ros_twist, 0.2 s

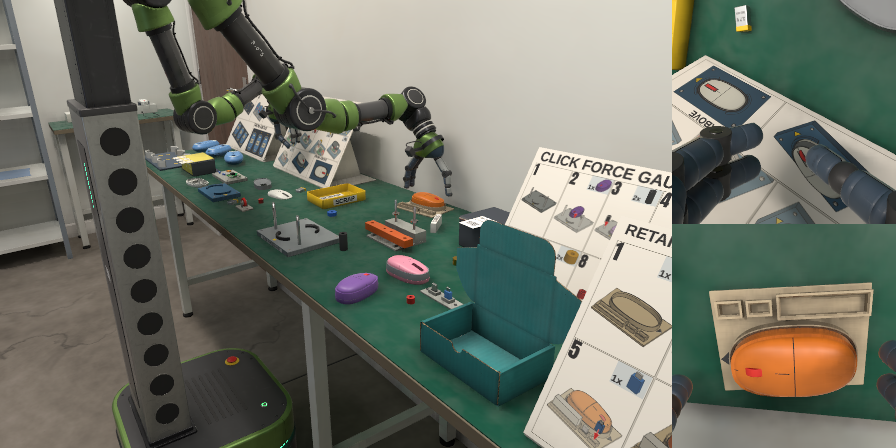R 656 -272 66, 0 0 -100, -21 98 0, 120, tips 0 -69 145, 12 68 147, -12 68 147. L 508 282 131, 13 -46 -88, -23 85 -48, 28, tips 0 23 145, 12 -22 146, -12 -22 146. Base. Camera -295 -1385 505, 47 81 -35, 85 -52 -5

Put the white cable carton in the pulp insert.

right_twist: {linear: {x: -0.127, y: -0.162, z: 0.039}, angular: {x: 0.00, y: -0.01, z: 0.70}}
right_gripper: {position: 0.119}
right_thumb: {thumb_x: 0.000, thumb_y: 0.000, thumb_z: 0.000}
right_index: {index_x: 0.000, index_y: 0.000, index_z: 0.000}
right_middle: {middle_x: 0.000, middle_y: 0.000, middle_z: 0.000}
left_twist: {linear: {x: 0.000, y: 0.000, z: 0.000}, angular: {x: 0.00, y: 0.00, z: 0.00}}
left_gripper: {position: 0.028}
left_thumb: {thumb_x: 0.000, thumb_y: 0.000, thumb_z: 0.000}
left_index: {index_x: 0.000, index_y: 0.000, index_z: 0.000}
left_middle: {middle_x: 0.000, middle_y: 0.000, middle_z: 0.000}
cmd_vel: {linear: {x: 0.000, y: 0.000}, angular: {z: 0.00}}
